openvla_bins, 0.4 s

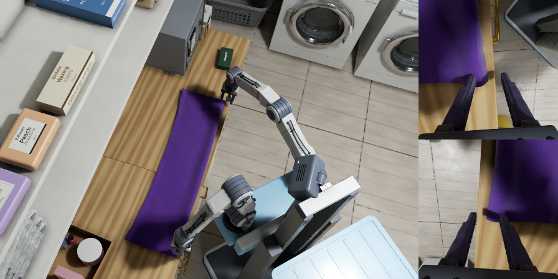R 89 -200 2317, -12 41 90, -95 -31 1, 40. L -128 478 1931, -14 46 88, 95 30 -1, 43. Camera 2822, 8 -47 -88

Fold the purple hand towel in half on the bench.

127 137 144 128 127 128 126 127 138 145 128 128 128 138
